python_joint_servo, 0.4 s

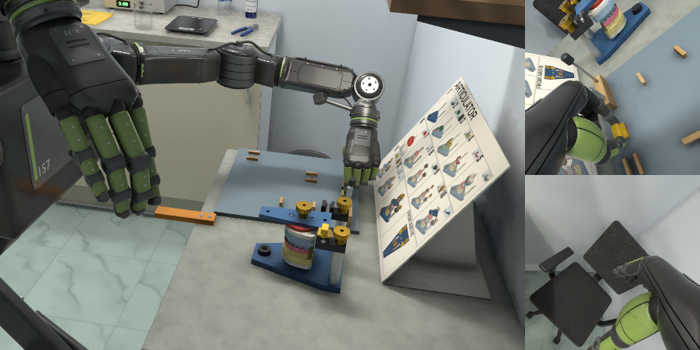R joints 149 61 -96 113 -84 114 -105, 357 -308 379, 0 0 -100, 86 -51 0, 96, tips 15 -12 123, 21 106 124, 4 106 125, -13 107 122, -28 104 102. L joints 83 41 -85 40 124 -85 -89, 576 336 32, 0 0 -100, -9 100 0, 6, tips 15 -31 124, 16 -61 125, 6 -44 68, -10 -40 60, -21 -39 54. Torso joints 378. Base. Camera 583 -726 645, -16 85 -49, 97 22 7
right.servo_j([2.594, 1.060, -1.670, 1.967, -1.460, 1.995, -1.841])
right.gripper.move(0.096)
right.move_thumb(0.015, -0.012, 0.123)
right.move_index(0.021, 0.106, 0.124)
right.move_middle(0.004, 0.106, 0.125)
right.move_ring(-0.013, 0.107, 0.122)
right.move_little(-0.028, 0.104, 0.102)
left.servo_j([1.453, 0.724, -1.488, 0.702, 2.160, -1.484, -1.558])
left.gripper.move(0.006)
left.move_thumb(0.015, -0.031, 0.124)
left.move_index(0.016, -0.061, 0.125)
left.move_middle(0.006, -0.044, 0.068)
left.move_ring(-0.010, -0.040, 0.060)
left.move_little(-0.021, -0.039, 0.054)
torso.move(0.378)
base.move(0.000, 0.000, 0.000)

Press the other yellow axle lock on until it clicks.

left.servo_j([1.456, 0.727, -1.487, 0.706, 2.159, -1.486, -1.555])
left.gripper.move(0.000)
left.move_thumb(0.017, -0.049, 0.118)
left.move_index(0.019, -0.044, 0.120)
left.move_middle(0.006, -0.044, 0.064)
left.move_ring(-0.010, -0.040, 0.058)
left.move_little(-0.021, -0.040, 0.052)
